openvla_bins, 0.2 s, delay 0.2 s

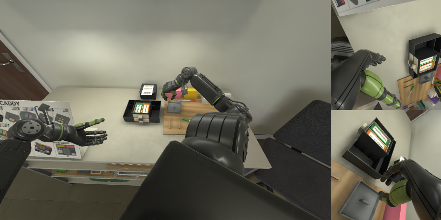R 25 -76 761, 5 52 85, -99 -7 10, 22, tips 15 29 124, 24 65 126, 6 65 125, -10 41 66, -21 39 60. L -282 79 530, 85 -19 50, 30 -62 -73, 96, tips 15 12 123, 21 -106 124, 4 -106 125, -13 -107 122, -28 -104 102. Base. Head -58 47. Camera 620, 0 -68 -73

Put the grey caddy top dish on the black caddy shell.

134 131 134 127 127 131 58 128 128 128 128 128 128 128 128 128 128 128 128 128 128 128 128 128 128 128 128 128 255 128 128 128 128 128 128 128 128 128 128 128 128 128 128 128 128 128 128 128 128
